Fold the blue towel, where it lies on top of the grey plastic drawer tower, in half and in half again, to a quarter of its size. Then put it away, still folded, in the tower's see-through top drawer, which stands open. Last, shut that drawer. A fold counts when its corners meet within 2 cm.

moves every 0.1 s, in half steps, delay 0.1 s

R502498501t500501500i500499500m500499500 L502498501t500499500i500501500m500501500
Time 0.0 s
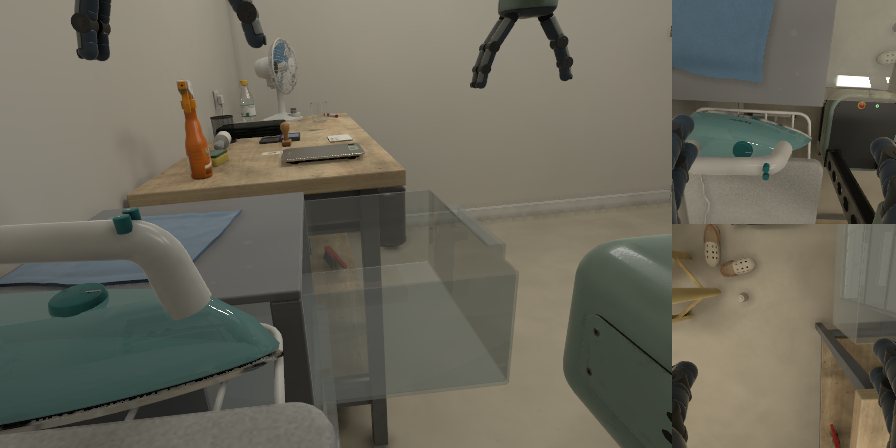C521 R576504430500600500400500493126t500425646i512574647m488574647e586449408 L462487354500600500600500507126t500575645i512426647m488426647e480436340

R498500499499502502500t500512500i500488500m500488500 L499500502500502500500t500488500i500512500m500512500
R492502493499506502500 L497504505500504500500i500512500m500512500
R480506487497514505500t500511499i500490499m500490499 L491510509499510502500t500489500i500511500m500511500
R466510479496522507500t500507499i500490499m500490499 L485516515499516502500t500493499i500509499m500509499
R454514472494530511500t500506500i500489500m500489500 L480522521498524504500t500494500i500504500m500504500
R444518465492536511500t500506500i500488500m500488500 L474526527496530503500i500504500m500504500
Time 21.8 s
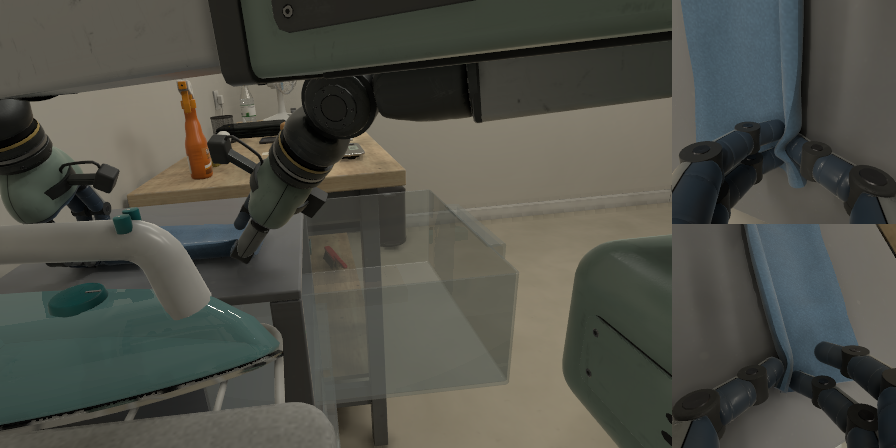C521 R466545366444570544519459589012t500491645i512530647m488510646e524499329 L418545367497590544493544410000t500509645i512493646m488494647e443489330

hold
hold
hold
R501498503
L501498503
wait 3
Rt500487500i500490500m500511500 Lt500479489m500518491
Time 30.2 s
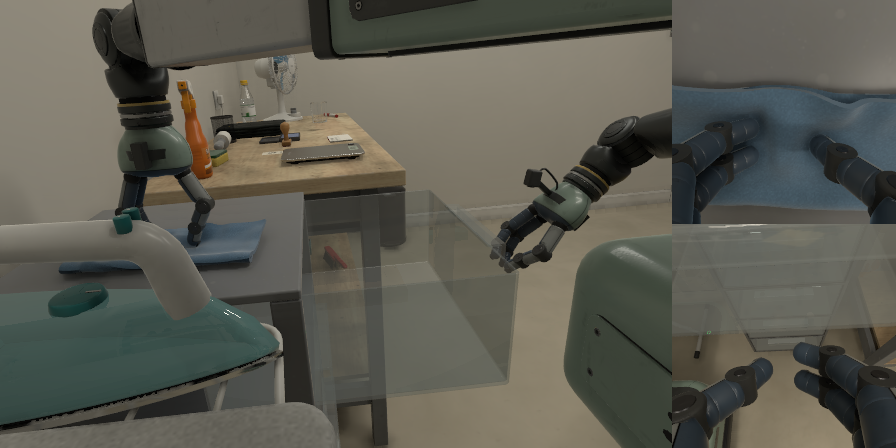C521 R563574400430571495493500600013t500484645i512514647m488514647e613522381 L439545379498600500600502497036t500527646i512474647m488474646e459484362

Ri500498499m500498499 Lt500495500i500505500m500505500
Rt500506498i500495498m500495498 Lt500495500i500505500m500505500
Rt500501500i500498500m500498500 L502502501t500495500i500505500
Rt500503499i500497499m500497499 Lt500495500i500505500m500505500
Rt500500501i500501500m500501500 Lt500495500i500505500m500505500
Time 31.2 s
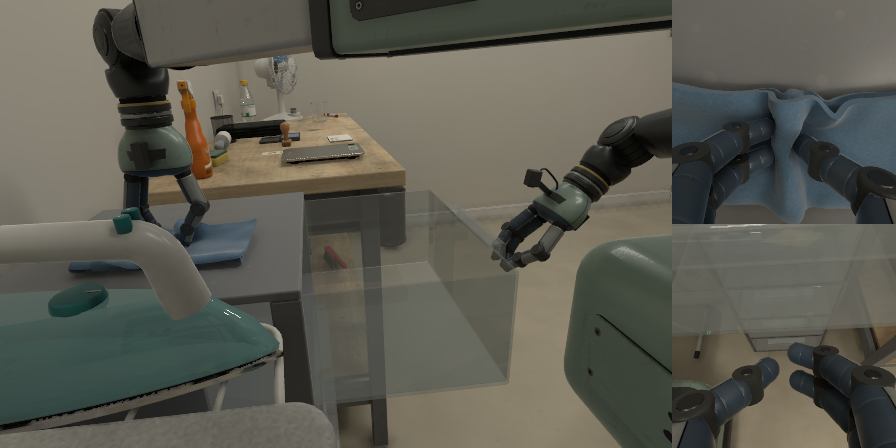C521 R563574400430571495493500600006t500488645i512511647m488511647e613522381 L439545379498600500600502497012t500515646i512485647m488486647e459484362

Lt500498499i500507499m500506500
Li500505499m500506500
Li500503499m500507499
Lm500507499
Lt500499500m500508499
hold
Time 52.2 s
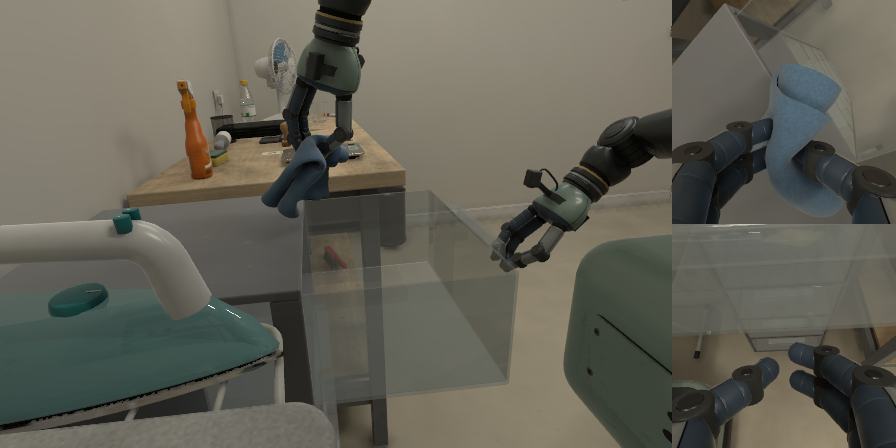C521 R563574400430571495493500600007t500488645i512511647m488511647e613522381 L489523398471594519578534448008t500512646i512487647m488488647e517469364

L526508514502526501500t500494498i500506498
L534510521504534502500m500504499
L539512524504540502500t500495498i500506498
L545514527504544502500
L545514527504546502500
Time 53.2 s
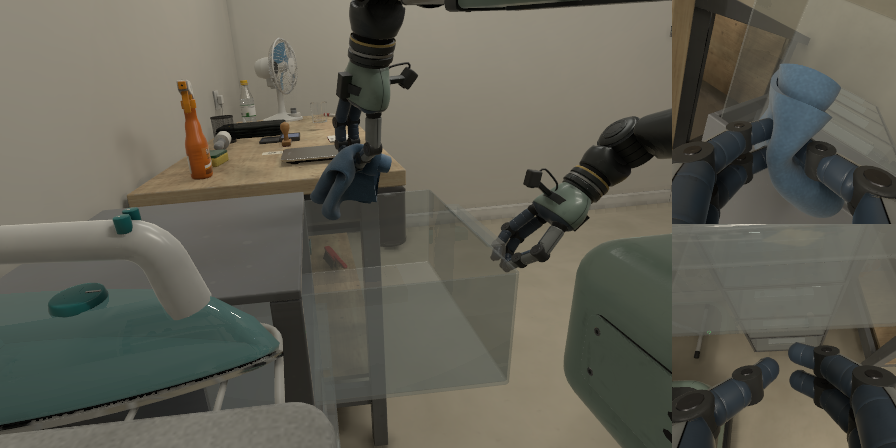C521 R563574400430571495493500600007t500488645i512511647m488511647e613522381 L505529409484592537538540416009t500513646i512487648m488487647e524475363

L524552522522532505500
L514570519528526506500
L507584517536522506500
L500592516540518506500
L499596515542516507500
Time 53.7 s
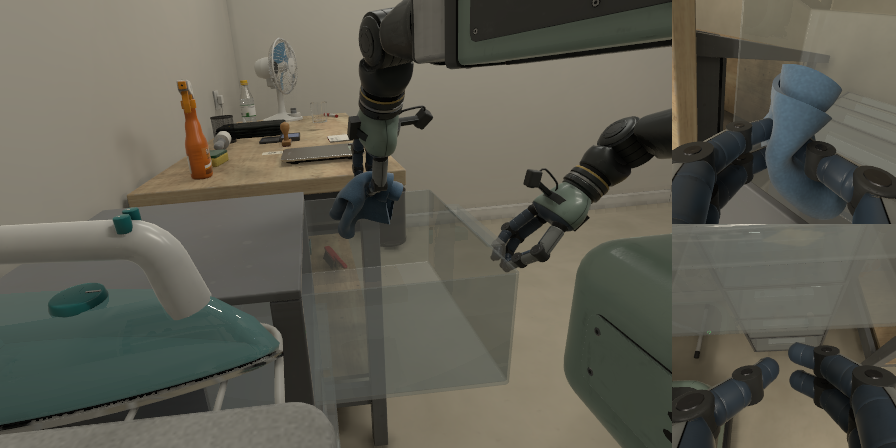C521 R563574400430571495493500600007t500488645i512511647m488511647e613522381 L509543414490583555517556419009t500513646i512487648m488488647e525488358

L499596515542516507500m500503499
L498594512539514508500
L496588503531512506500t500496499
L497582494523508504500
L498572483
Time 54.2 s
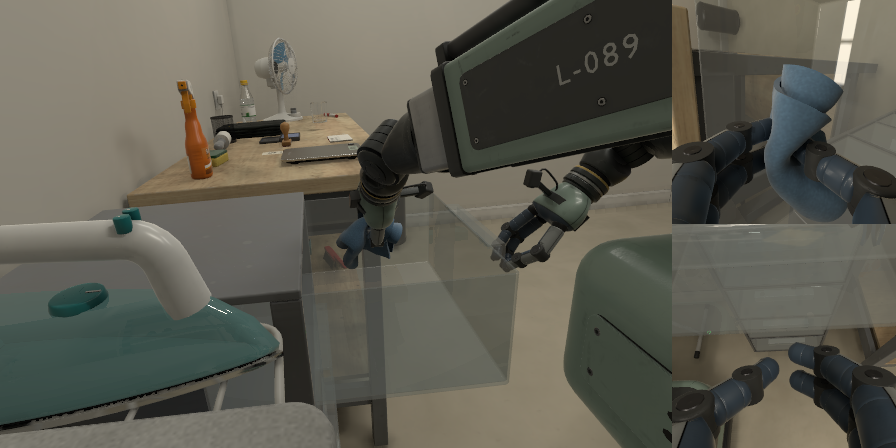C521 R563574400430571495493500600007t500488645i512511647m488511647e613522381 L509563417494564577506577436008t500513646i512487648m488487647e523513350

L501562473504502502500
L502554467495502502500
L501548464490502501500
L503544465487500500500
L503540465485500499500
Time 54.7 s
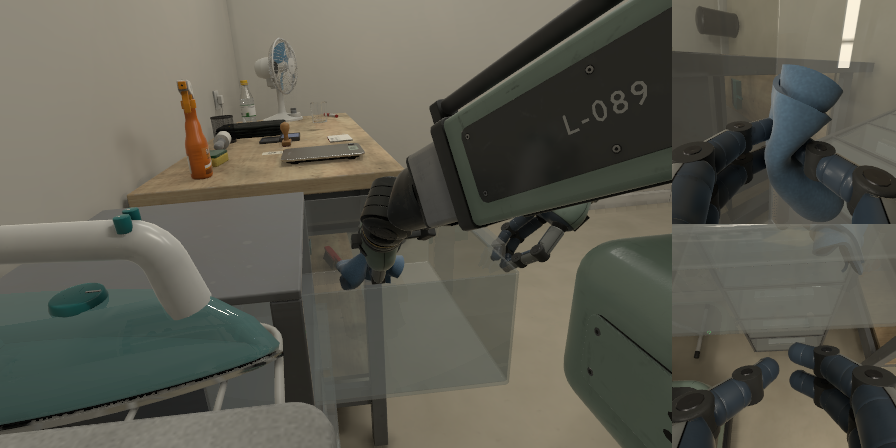C521 R563574400430571495493500600007t500488645i512511647m488511647e613522381 L509576411495564577504577437008t500513646i512487647m488487647e523525345

L503536465482500499500
L503532465480500498500
L502528467480500498500
L502524471482500499500
L503518479487500500500
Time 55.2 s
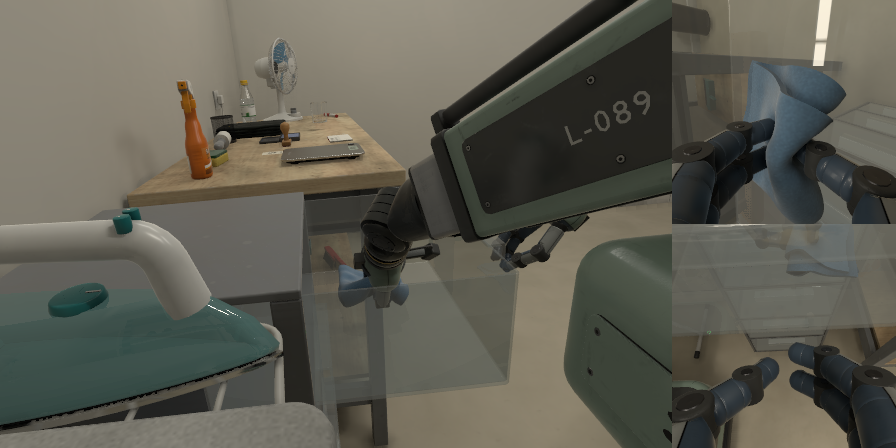C521 R563574400430571495493500600007t500488645i512511647m488511647e613522381 L509584404495573568505568427008t500513646i512487647m488487647e523527343

L501512485491500500500
hold
hold
hold
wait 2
R501500503500500504500
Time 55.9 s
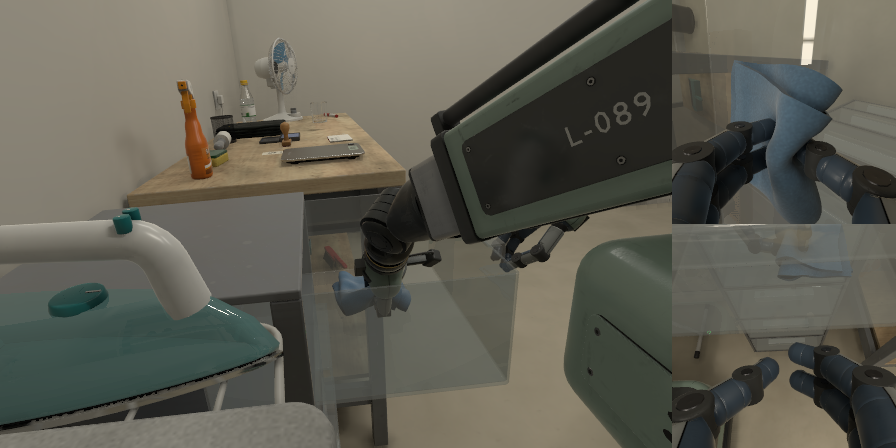C521 R563574400430571495493500600007t500488645i512511647m488511647e613522381 L510586401495576564505564424008t500513646i512487647m488487647e523527342

R503504504500500509500
R502510508499500518500
R502516508498500524500
R502520513498500533500
R503524515498500538500
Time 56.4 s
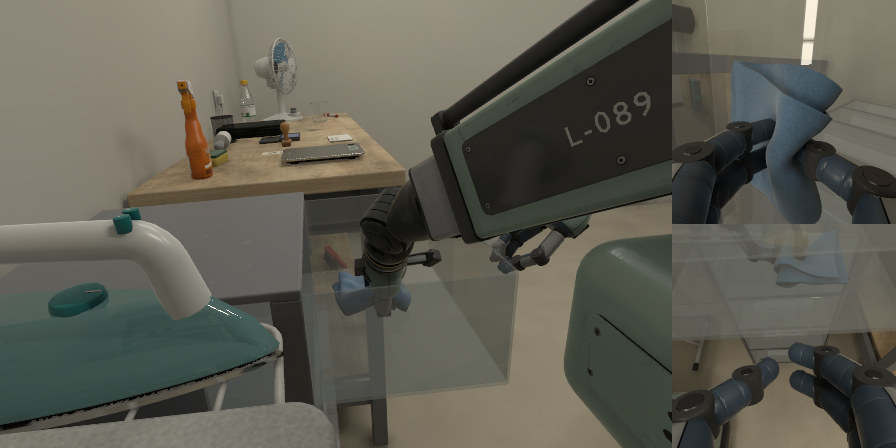C521 R563576401423563494493500600007t500488645i512511647m488511647e616527382 L510586401495576564505564424008t500513646i512487647m488487647e523527342

R502526517498500542500
R503526515497500544500
R503526515497500544500
R504526518499500543500
R502526517499500543500
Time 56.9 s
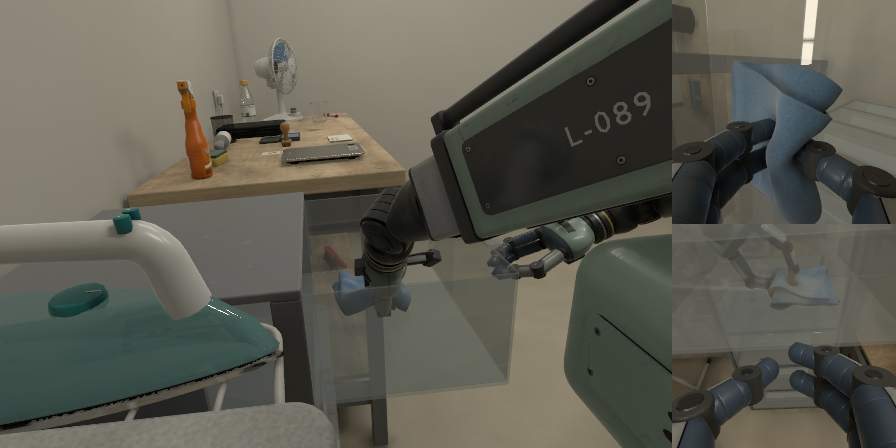C521 R563581405407536493492501600007t500488645i512511647m488511647e623544387 L510586401495576564505564424008t500513646i512487647m488487647e523527342

R502528517498502542500
R502528517498502542500
R501528514498500542500
R501524514499500540500
R502520513497500535500
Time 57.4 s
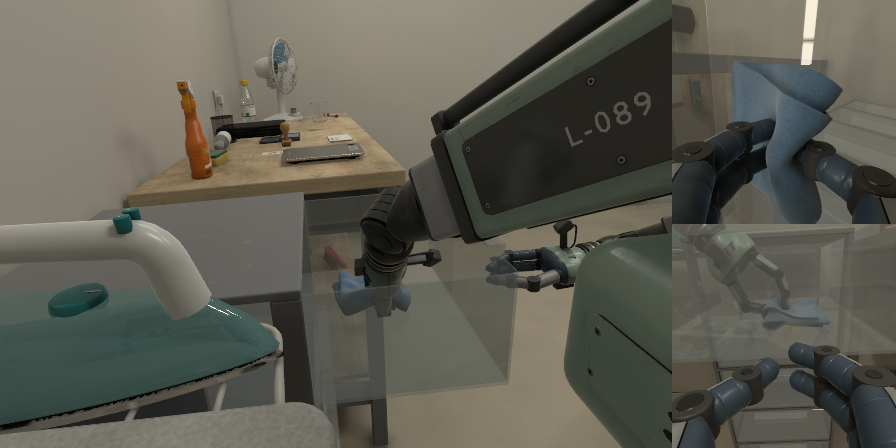C521 R563586408400506493493500600007t500488645i512511647m488511647e627566392 L510586401495576564505564424008t500513646i512487647m488487647e523527342

R501516510497500526500
R500508504499500518500
R499504502
R500500500
hold
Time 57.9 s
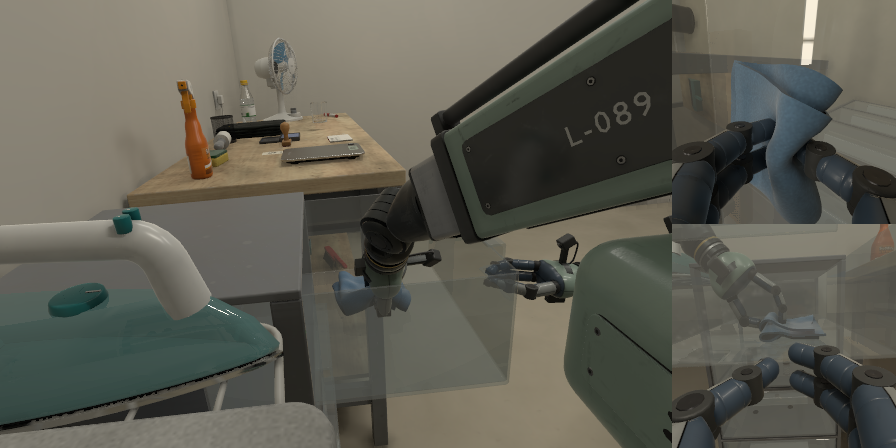C521 R563589410401490493493500600007t500488645i512511647m488511647e627579395 L510586401495576564505564424008t500513646i512487647m488487647e523527342

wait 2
L502498501496500500500
L502498501493500501500
L502496501487500500500
L501494503480500498500
L501492503471500498500
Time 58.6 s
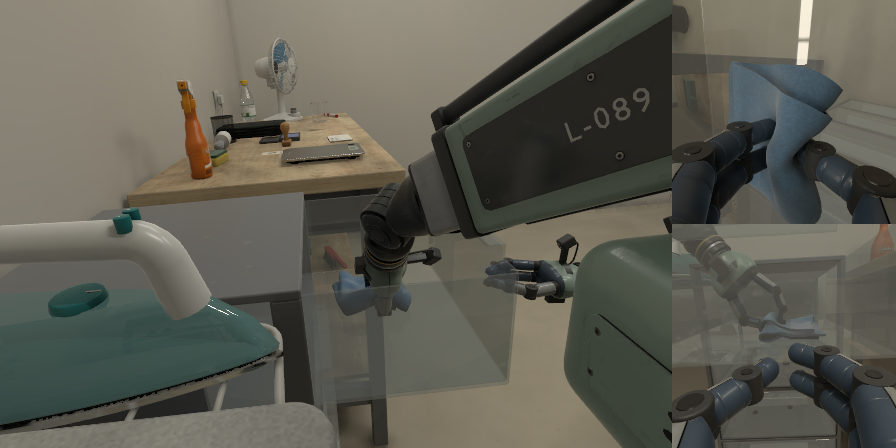C521 R563589410401490493493500600007t500488645i512511647m488511647e627579395 L510586401496579561505562421008t500513646i512487647m488488647e523526344

L498492504467500498500
L498492504464500499500
L498492504464500499500
L501492503462500498500
L500490504462500498500
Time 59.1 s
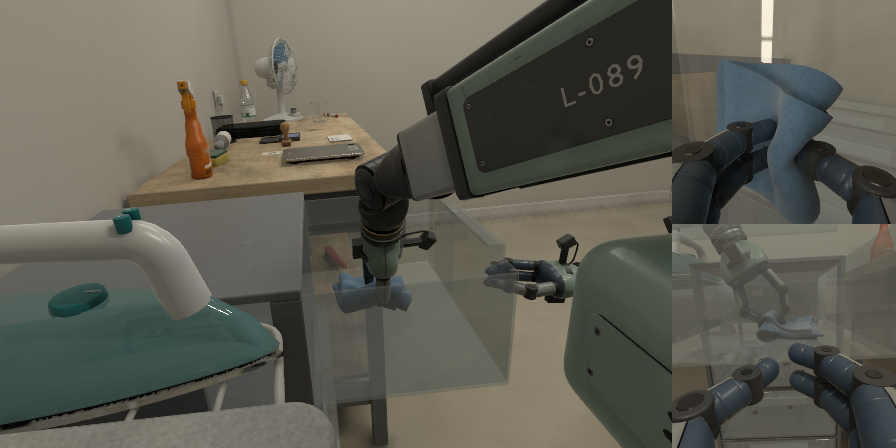C521 R563589410401490493493500600007t500488645i512511647m488511647e627579395 L510585401497591542506542409008t500513646i512488647m488488647e521520355

L500490504464500499500
L500492504464500499500
L499492502467500498500
L499494502471500498500
L501494503478500499500
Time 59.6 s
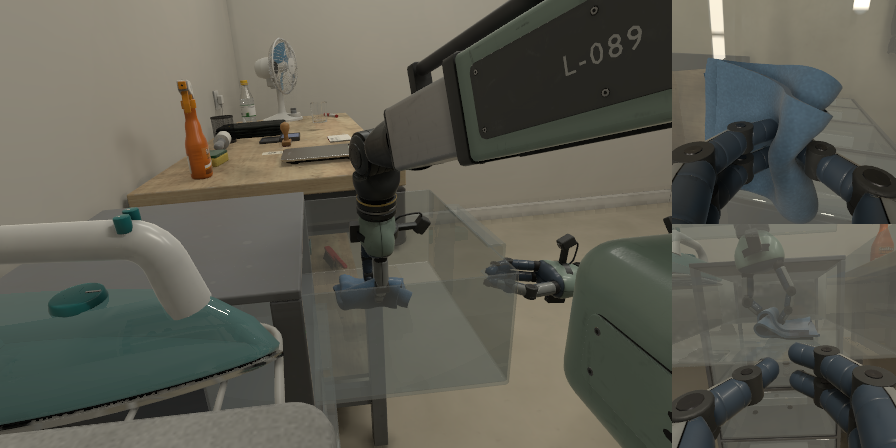C521 R563589410401490493493500600007t500488645i512511647m488511647e627579395 L510584401499599516507517402008t500513646i512488647m488488647e520516369

L501496503484500500500
hold
hold
L501498498498500499500
hold
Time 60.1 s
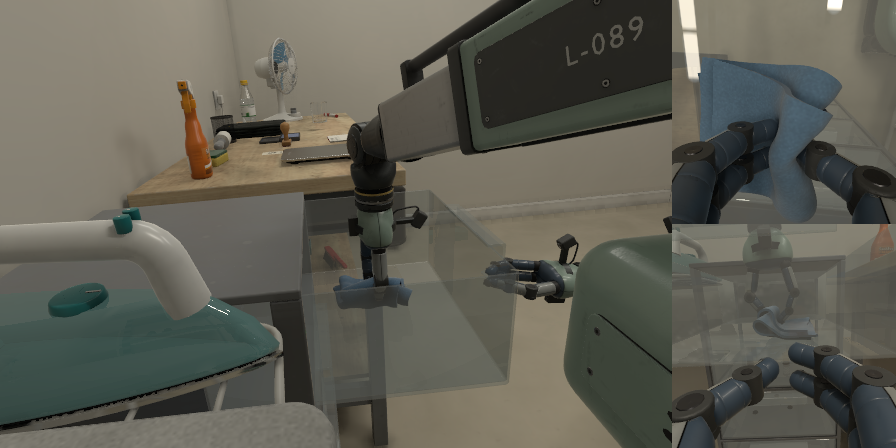C521 R563589410401490493493500600007t500488645i512511647m488511647e627579395 L510583401499600506507506400008t500513646i512488647m488488647e519515376

hold
hold
L500494504502500501500
L499488506504500500500
L500480513509500500500
L498472520513500500500
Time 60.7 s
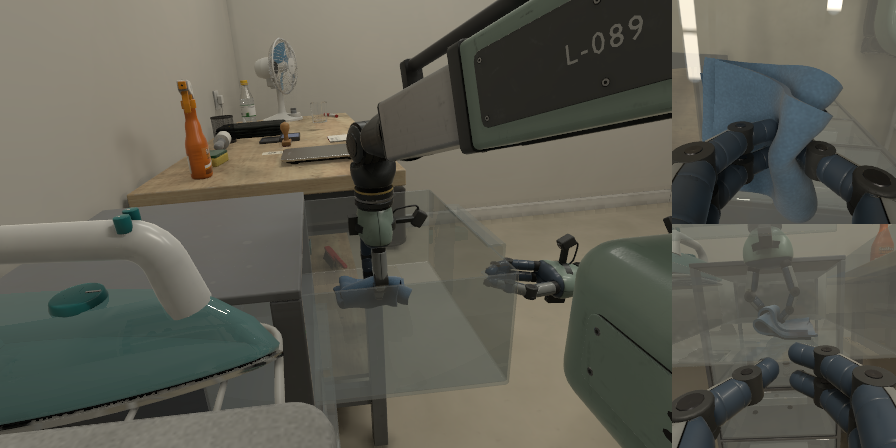C521 R563589410401490493493500600007t500488645i512511647m488511647e627579395 L510583402500600506507506400008t500513646i512488647m488488647e519515376

L499464527518500501500
L499458531520500502500
L499456531520500502500
L498454533521500503500
L499452531520500502500
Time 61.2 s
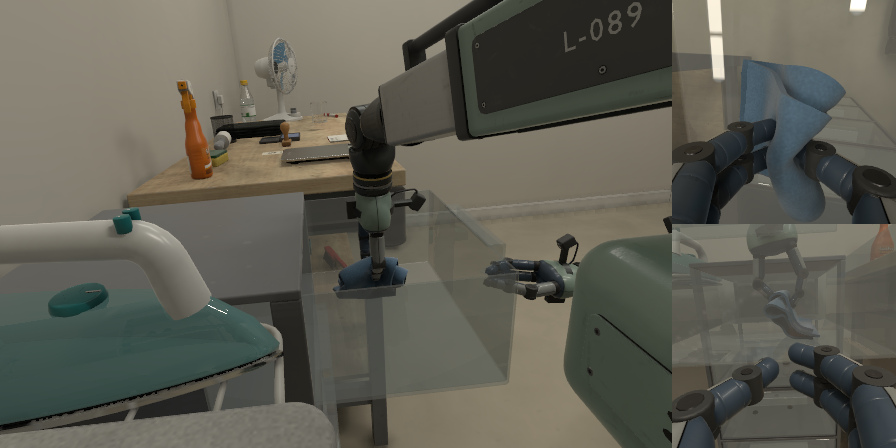C521 R563589410401490493493500600007t500488645i512511647m488511647e627579395 L509575408499598518507518402008t500513646i512488647m488488647e519510374

L499452531520500502500
L500454530518500501500
L500460525516500500500
L499470518512500500500
L500480513
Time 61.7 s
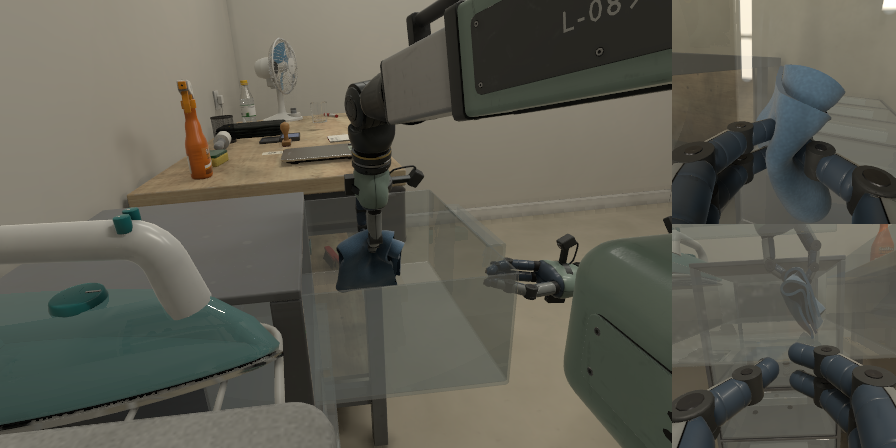C521 R563589410401490493493500600007t500488645i512511647m488511647e627579395 L509566414498595531507531405008t500513646i512488647m488488647e519503373

L499488506504500500500
L501494503
hold
hold
hold
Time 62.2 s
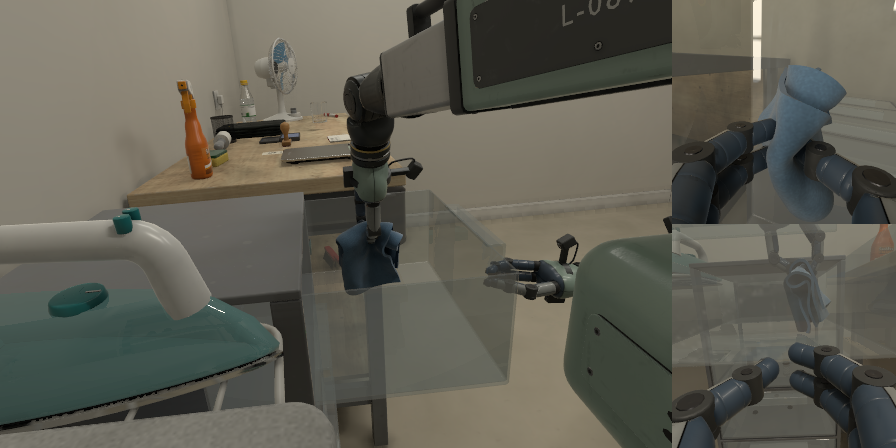C521 R563589410401490493493500600007t500488645i512511647m488511647e627579395 L509563416498594534507535406008t500513646i512488647m488488647e519502372

hold
hold
hold
hold
hold
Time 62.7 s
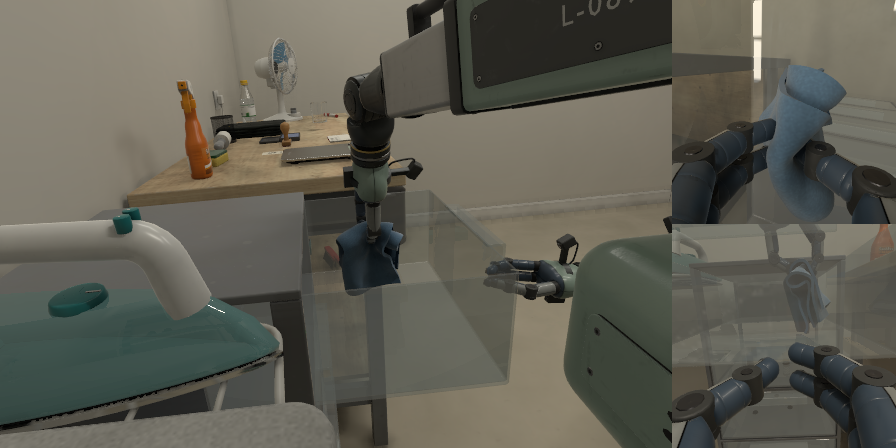C521 R563589410401490493493500600007t500488645i512511647m488511647e627579395 L509563416498594535507535406008t500513646i512488647m488488647e519502372

hold
hold
hold
hold
hold
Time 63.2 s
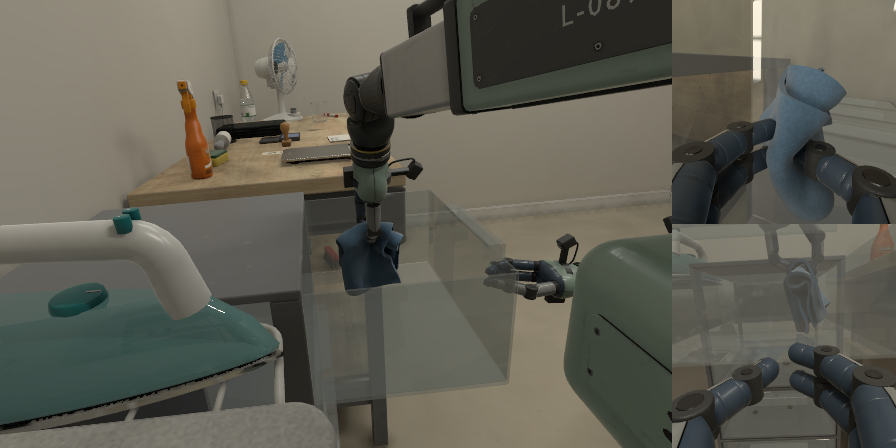C521 R563589410401490493493500600007t500488645i512511647m488511647e627579395 L509563416498594534507535406008t500513646i512488647m488488647e519502372

hold
L499502497
L498506495
L497514489
L497522485
L495530479
L495536477
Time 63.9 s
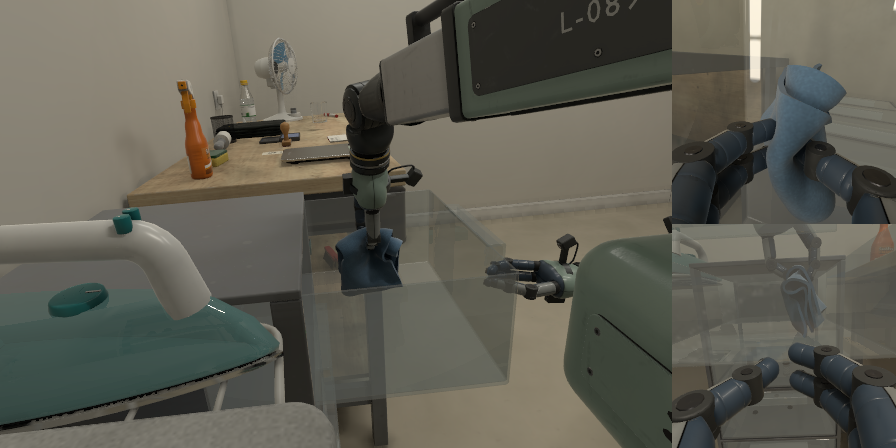C521 R563589410401490493493500600007t500488645i512511647m488511647e627579395 L508566414498594535507535406008t500513646i512488647m488488647e519504371

L494540474
L492540473
L493538471502500501500
L495536472508500502500
L498536470515500501500
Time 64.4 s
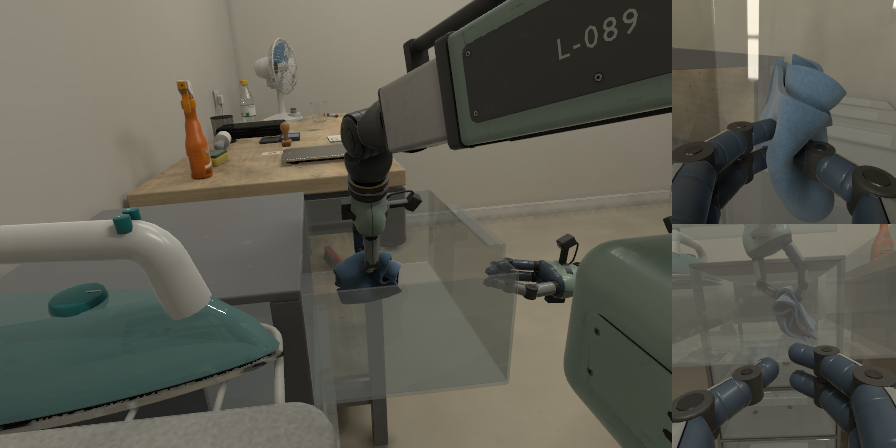C521 R563589410401490493493500600007t500488645i512511647m488511647e627579395 L507575409498594535507535407008t500513646i512488647m488488647e518511366

L499534468522500501500
L500534466527500501500
L500532466530500503500
L501528469530500503500
L502524471527500501500
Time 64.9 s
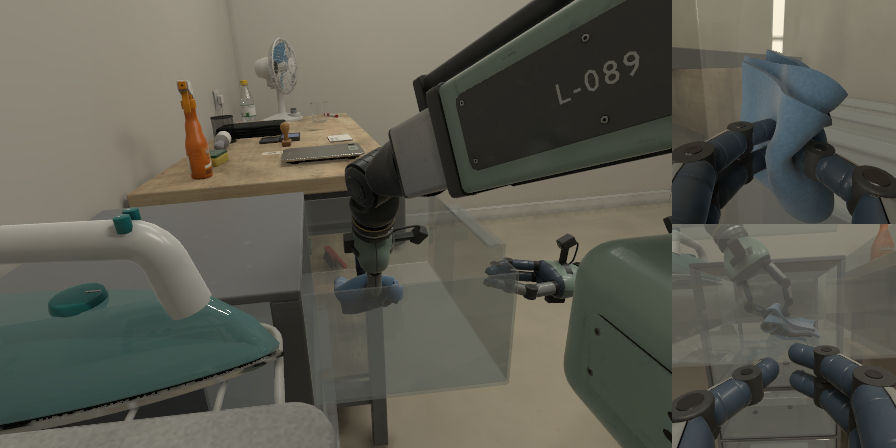C521 R563589410401490493493500600007t500488645i512511647m488511647e627579395 L507583402497586551506551414007t500512646i512488647m488488647e519520352

L501518478520500502500
L500512484513498500500
hold
hold
L501500498502500501500
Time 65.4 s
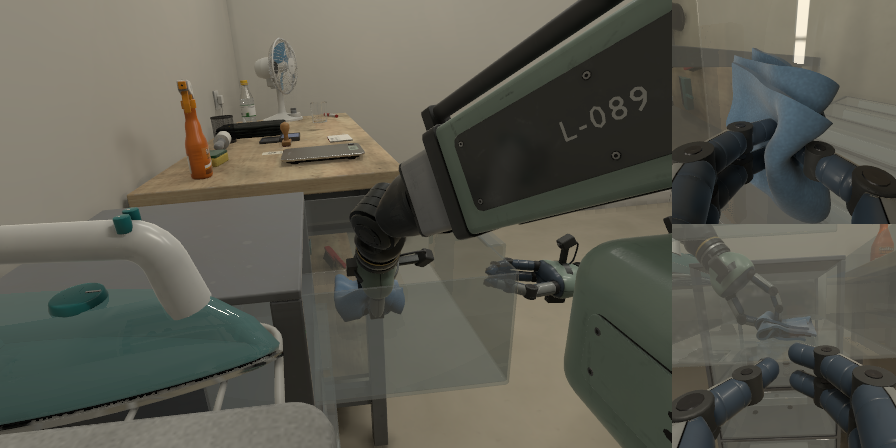C521 R563589410401490493493500600007t500488645i512511647m488511647e627579395 L507586399496579561506561421007t500512646i512488647m488487647e520526342

hold
hold
hold
L502494505
L501488510
L501476519
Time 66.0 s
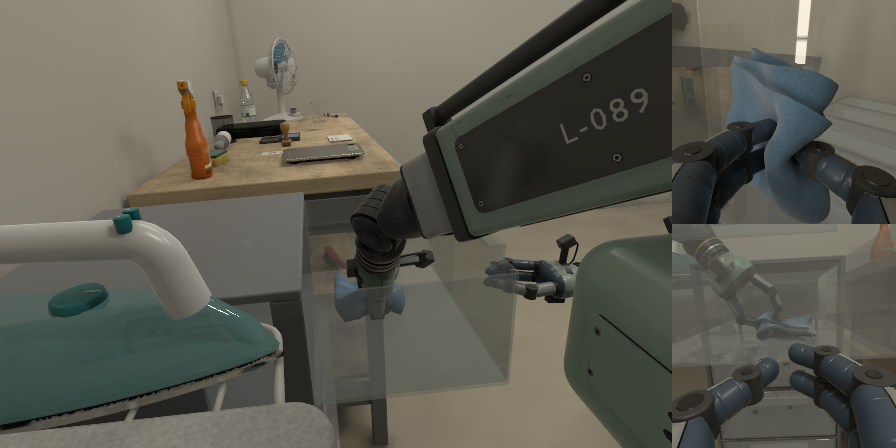C521 R563589410401490493493500600007t500488645i512511647m488511647e627579395 L507586399495579562506562422007t500512646i512488647m488487647e521526342

L501466528
L501456535
L501450539
L502446542
L503444545
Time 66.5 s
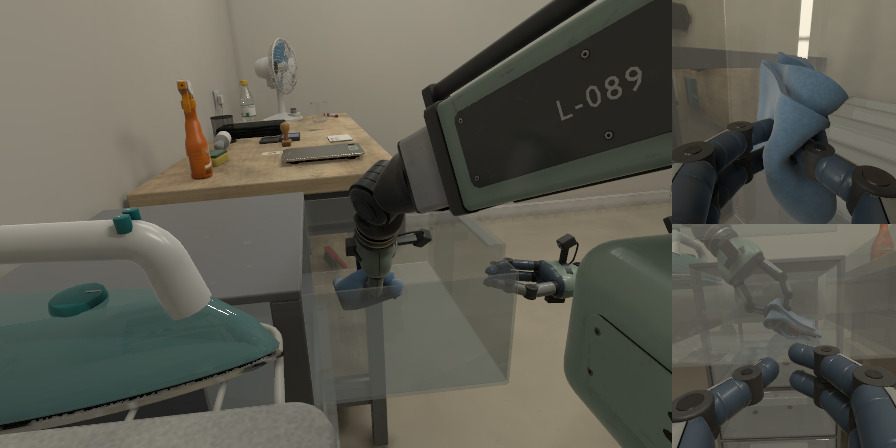C521 R563589410401490493493500600007t500488645i512511647m488511647e627579395 L507579405495579561506562421007t500512646i512488647m488487647e521521347

L503442545503500499500
L504444543
L504450539
L504456534
L503468524503500499500
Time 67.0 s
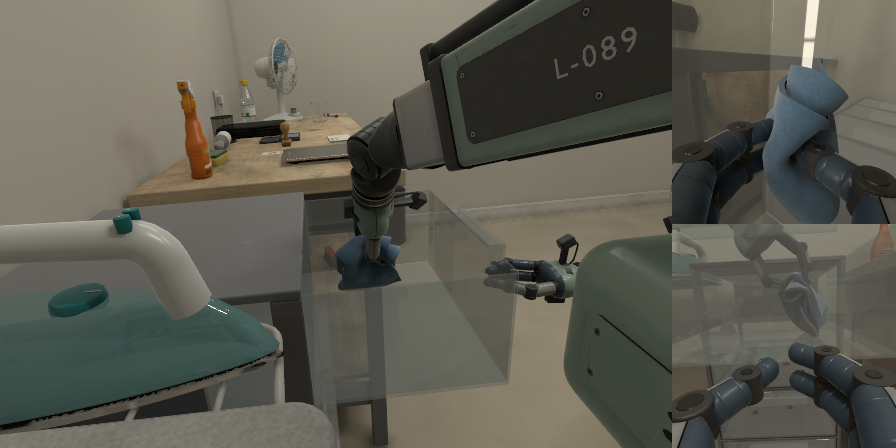C521 R563589410401490493493500600007t500488645i512511647m488511647e627579395 L507567414495578562506562422007t500512646i512488647m488487647e520512354

L501480514
L501496503502500501500
L500508496
L499522486
L498532478498500499500
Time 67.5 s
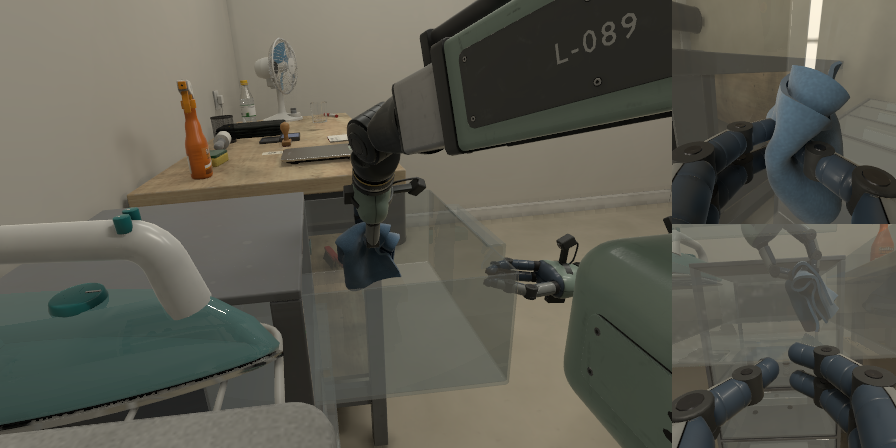C521 R563589410401490493493500600007t500488645i512511647m488511647e627579395 L508564417495578563506563422007t500512646i512488647m488487647e521510357

L497542471
L498546470496500500500
L498546470
L498546470
L499544468
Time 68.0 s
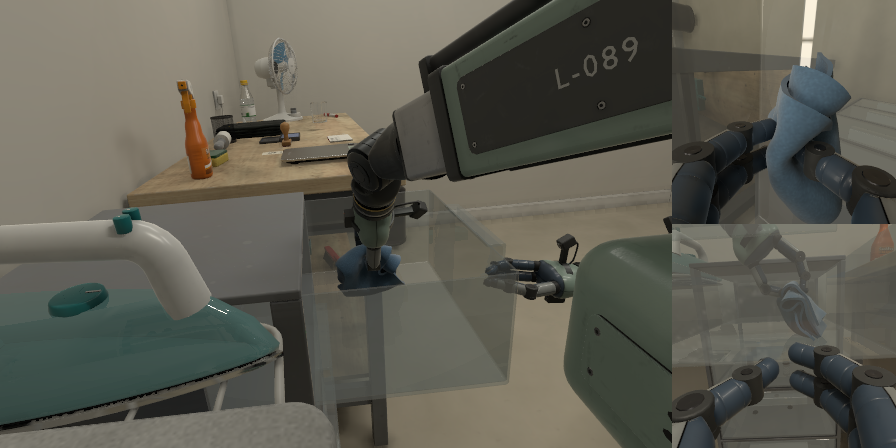C521 R563589410401490493493500600007t500488645i512511647m488511647e627579395 L507573411496579561506561421007t500512646i512488647m488487647e520516353

L500540466
L501536464502500501500
L501532464504500500500
L502530467504500500500
L502526471504500500500
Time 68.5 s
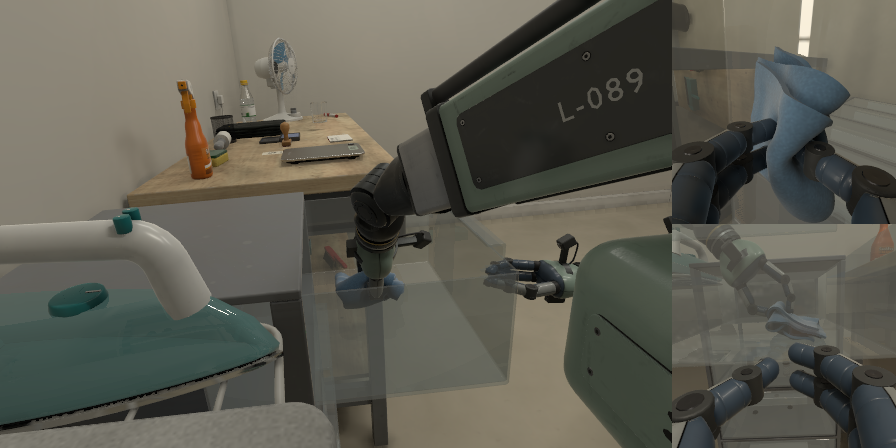C521 R563589410401490493493500600007t500488645i512511647m488511647e627579395 L507582404495578562506562422007t500512646i512488647m488487647e521523346

L501518478
L501512485502500501500
L500506491
hold
L501500498
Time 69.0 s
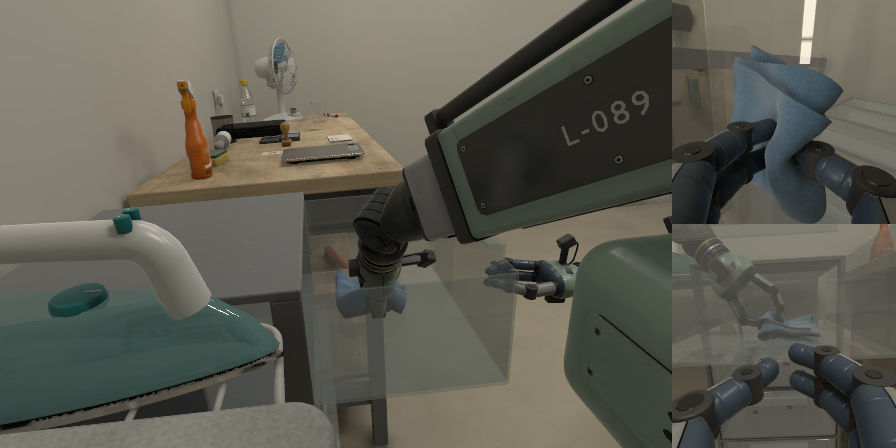C521 R563589410401490493493500600007t500488645i512511647m488511647e627579395 L507586400495577564506564423007t500512646i512488647m488487647e521527342

hold
hold
L502494505498500499500
L500488512494500499500
L499476522488502498500
L500464534482500499500
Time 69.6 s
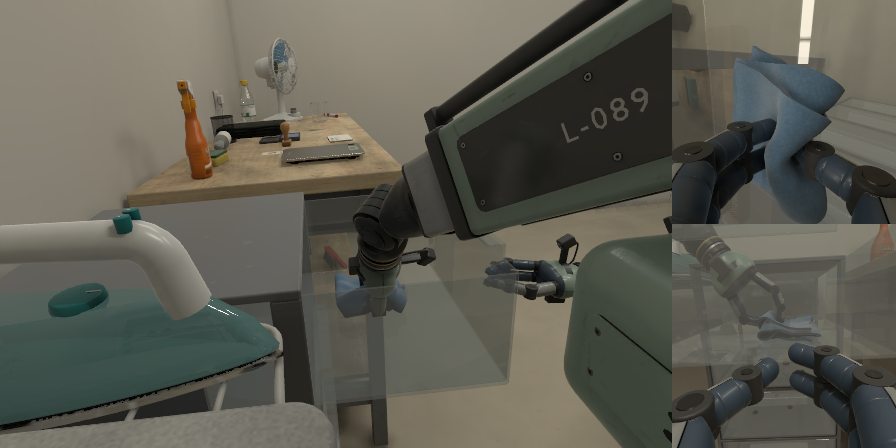C521 R563589410401490493493500600007t500488645i512511647m488511647e627579395 L508585401496578562506562422007t500512646i512488647m488487647e521526343

L497454544475500500500
L497446551470500500500
L494442556471500498500
L496442557473500499500
L497444560478500499500
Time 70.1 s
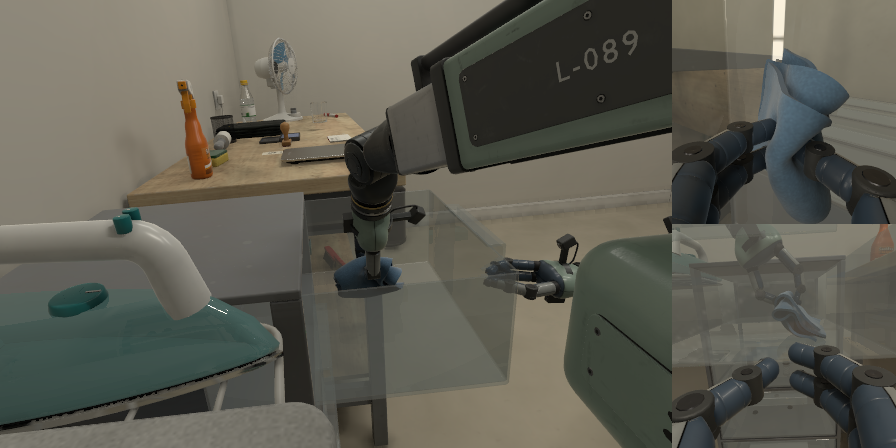C521 R563589410401490493493500600007t500488645i512511647m488511647e627579395 L507575410497588547506547412007t500512646i512488647m488488647e519515358

L497446560480500498500
L497450555482500499500
L497454551485500499500
L499464540488500500500
L500474530493500501500
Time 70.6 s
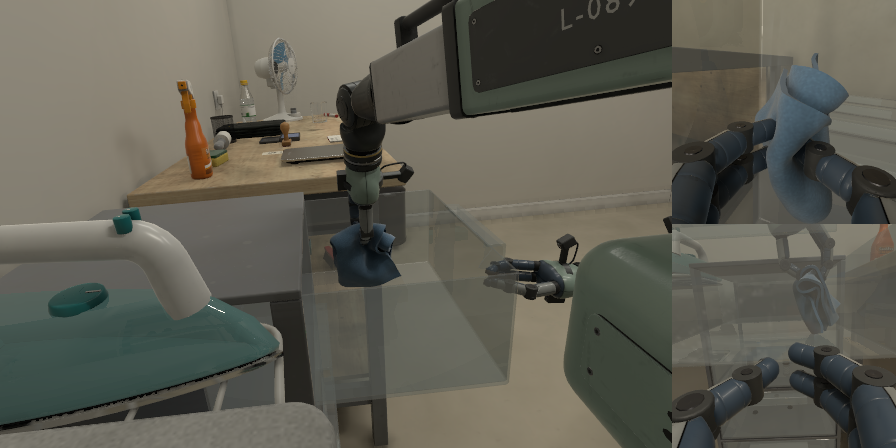C521 R563589410401490493493500600007t500488645i512511647m488511647e627579395 L506565422498594534507534406007t500513646i512488647m488488647e517504377

L500490512496500500500
L500500496
L502512480
L502518467
L503526456
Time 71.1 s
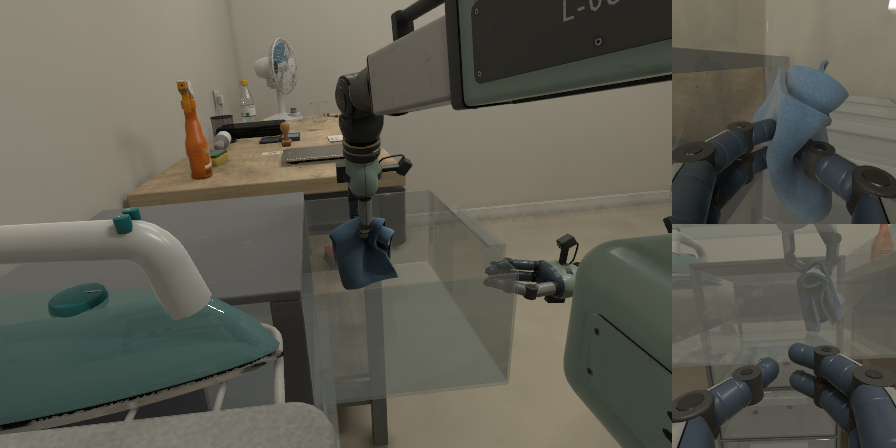C521 R563589410401490493493500600007t500488645i512511647m488511647e627579395 L506564422498595531507531405007t500513646i512488647m488488647e516502381

L503530449
L503532445
L503532445
L504532443
L503532445
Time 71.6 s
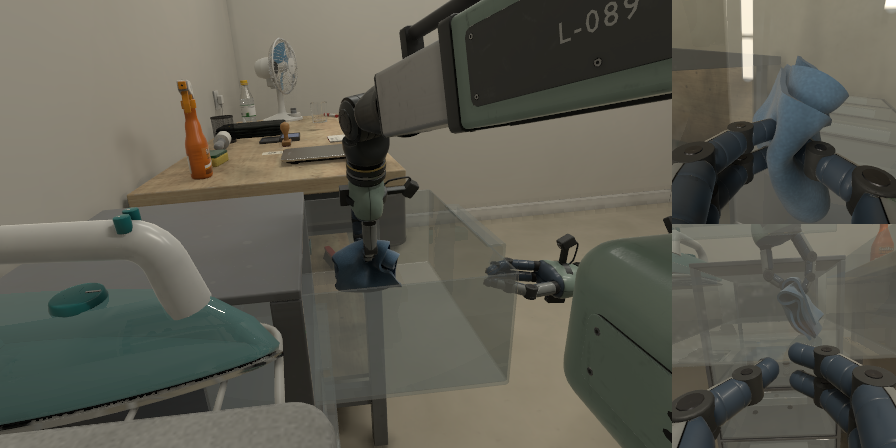C521 R563589410401490493493500600007t500488645i512511647m488511647e627579395 L507571411498595531507531405007t500513646i512488647m488488647e518507371

L505532446503500499500
L504532447506500501500
L505532450513500500500
L503532454520500502500
L503532456524500502500
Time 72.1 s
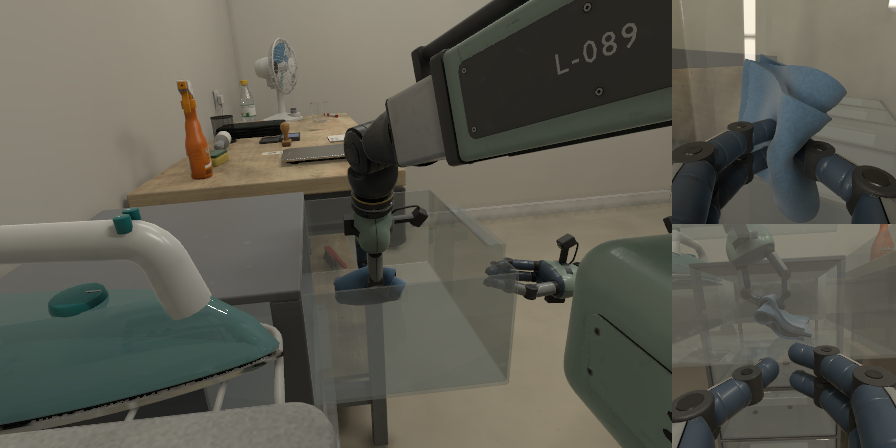C521 R563589410401490493493500600007t500488645i512511647m488511647e627579395 L507578400498593536507536407007t500513646i512488647m488488647e519513359

L504530459526500503500
L503528461526500503500
L502524467522500501500
L501518473518500501500
L501512482512498500500
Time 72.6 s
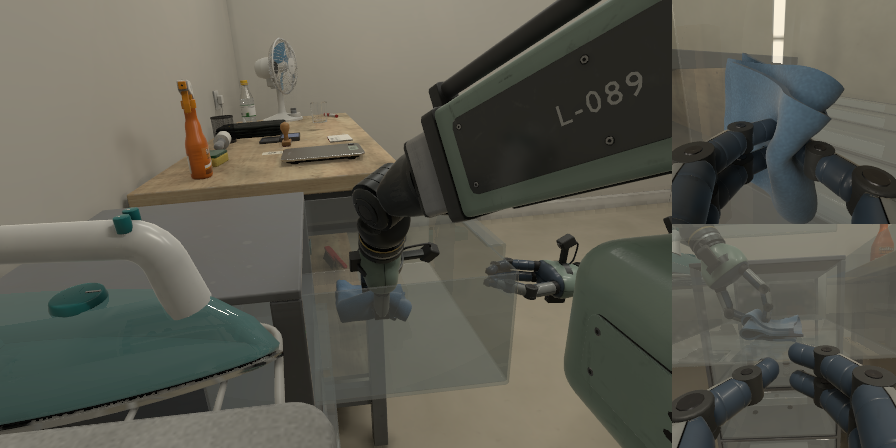C521 R563589410401490493493500600007t500488645i512511647m488511647e627579395 L508585393496585552506552415007t500512646i512488647m488488647e521521342

hold
L500502496
L498498499502500501500
L500498500
hold
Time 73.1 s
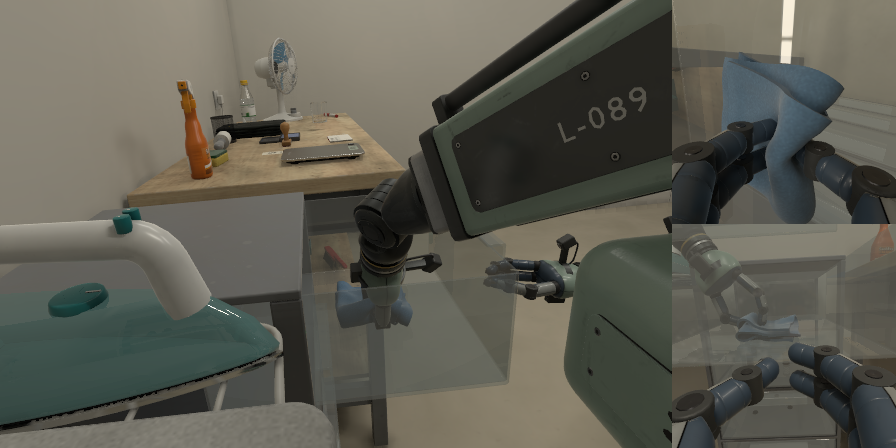C521 R563589410401490493493500600007t500488645i512511647m488511647e627579395 L508586391496583556506556417007t500512646i512488647m488488647e522523338

hold
L502494505496500500500
L500488512491500500500
L500476525485500499500
L500466537476500498500
L500454550467500498500
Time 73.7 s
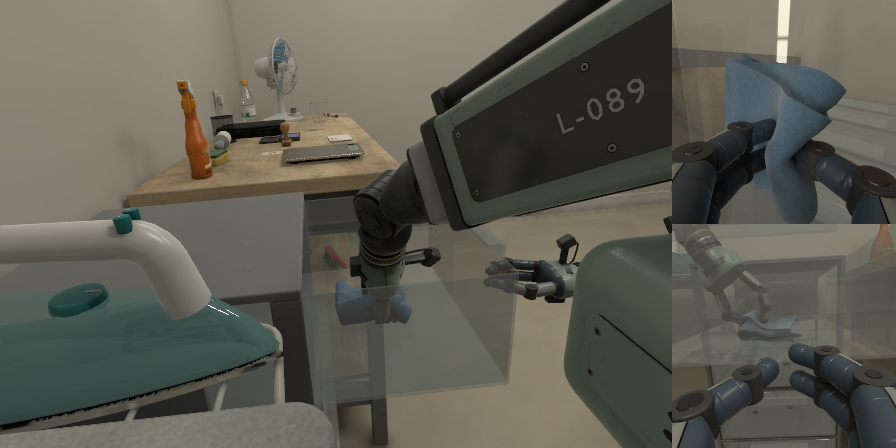C521 R563589410401490493493500600007t500488645i512511647m488511647e627579395 L508584393496585552506552415007t500512646i512488647m488488647e522521341

L499448556462500498500
L499446561460500499500
L498444563460500499500
L497444564462500498500
L496446566464500499500
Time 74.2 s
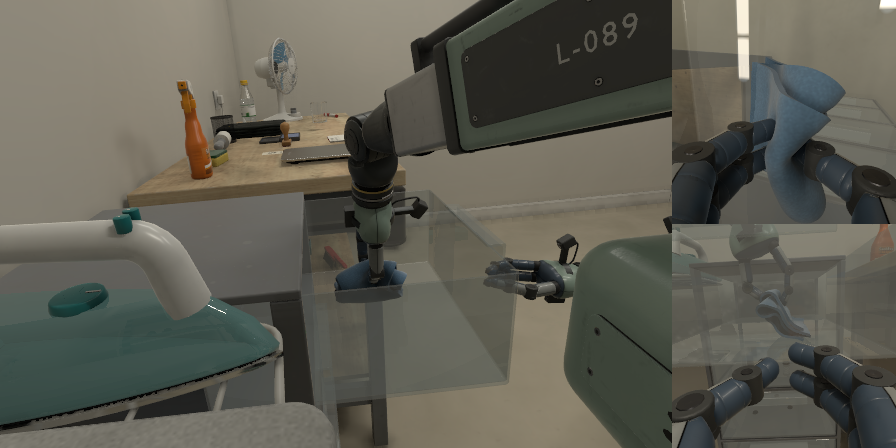C521 R563589410401490493493500600007t500488645i512511647m488511647e627579395 L508575404498596528507528404007t500513646i512488647m488488647e519510364

L495450563465500497500
L497454560467500498500
L498464549471500498500
L500476534478500499500
L500494512484500500500
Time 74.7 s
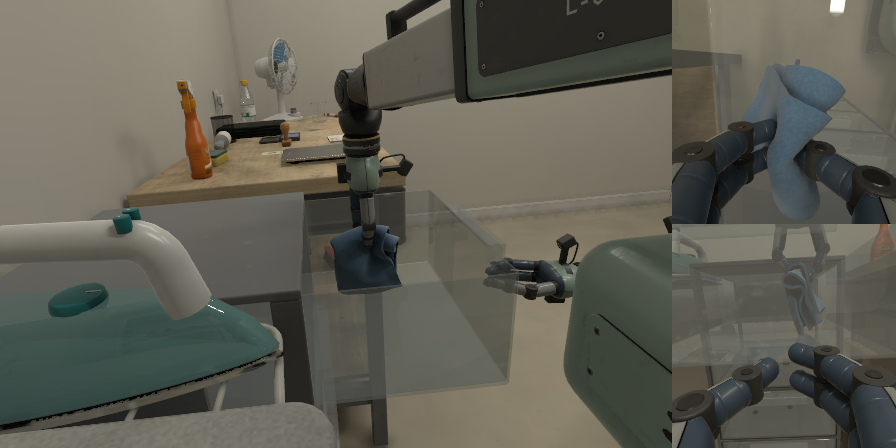C521 R563589410401490493493500600007t500488645i512511647m488511647e627579395 L507565416500600503507503400007t500513646i512489647m488488647e516500391

L500506491489500499500
L503516470
L503520454
L504524443
L504526438
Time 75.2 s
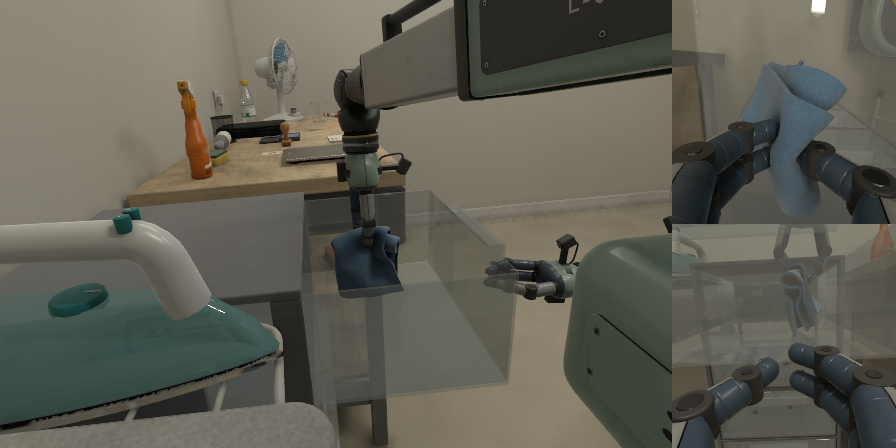C521 R563589410401490493493500600007t500488645i512511647m488511647e627579395 L507566414501600495507495400007t500513646i512489646m488488647e515501394

L503524440
L505522446
L502516458
L502510471
hold
